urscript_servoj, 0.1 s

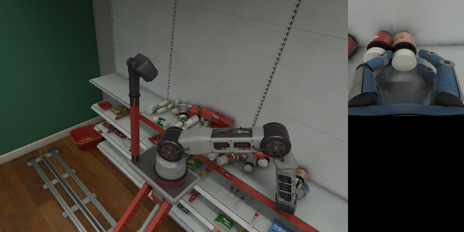R joints 63 64 96 110 67 -70, 684 -504 33, 97 0 -26, 0 -100 0, 53, tips 18 -35 147, 18 34 147, -18 34 147, -18 -35 147. Torso joints 554. Base. Camera -404 -471 952, 64 52 -56, 67 -73 9
servoj([1.1068, 1.1100, 1.6812, 1.9194, 1.1679, -1.2299])
rq_move(147)
set_thumb([0.018, -0.035, 0.147])
set_index([0.018, 0.034, 0.147])
set_middle([-0.018, 0.034, 0.147])
set_ring([-0.018, -0.035, 0.147])
set_torso([0.554])
set_base([0.000, 0.000, 0.0000])

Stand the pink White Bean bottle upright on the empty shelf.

rq_move(148)
set_ring([-0.018, -0.034, 0.147])
